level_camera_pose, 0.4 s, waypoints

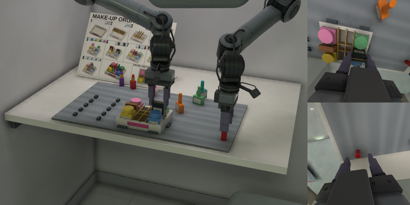R 264 698 1431, 0 100 0, 32 0 95, 56. L 37 672 1538, 0 100 0, 95 0 -32, 43. Base. Camera 767, 1 40 92, 100 -3 0
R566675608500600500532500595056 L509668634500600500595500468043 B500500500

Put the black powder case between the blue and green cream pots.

L509670634500600500595500468033
